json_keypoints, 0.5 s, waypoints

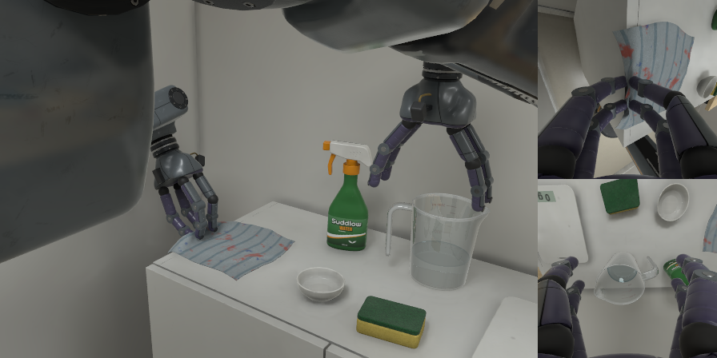R 704 -116 996, 0 0 -100, 0 100 0, 151, tips 22 -87 176, 22 87 176, -22 87 176, -22 -87 176. L 623 335 817, 1 -51 -86, 1 -86 51, 0, tips 22 11 177, 22 -8 178, -22 -8 177, -22 12 177. Camera -94 -369 1290, 76 56 -34, 59 -81 1
{"right": {"points": [704.1, -115.5, 1116.2, 704.0, -201.3, 996.3, 704.0, -30.0, 996.1], "thumb": [22.1, -87.4, 176.0], "index": [22.1, 87.2, 176.1], "middle": [-22.1, 87.2, 176.1], "ring": [-22.1, -87.2, 176.1]}, "left": {"points": [621.5, 395.9, 920.0, 623.0, 326.0, 822.0, 622.8, 343.2, 811.8], "thumb": [22.1, 10.7, 177.2], "index": [22.1, -8.2, 177.6], "middle": [-22.1, -8.0, 176.8], "ring": [-22.1, 11.8, 176.9]}}

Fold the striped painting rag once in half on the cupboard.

{"right": {"points": [704.1, -115.5, 1116.0, 704.0, -201.1, 996.0, 704.0, -29.8, 996.0]}, "left": {"points": [622.2, 342.4, 937.5, 622.9, 314.6, 820.4, 622.7, 334.7, 817.4], "thumb": [22.1, -0.9, 172.9], "index": [22.1, 7.5, 171.2], "middle": [-22.1, 6.5, 171.5], "ring": [-22.1, -2.1, 171.4]}}
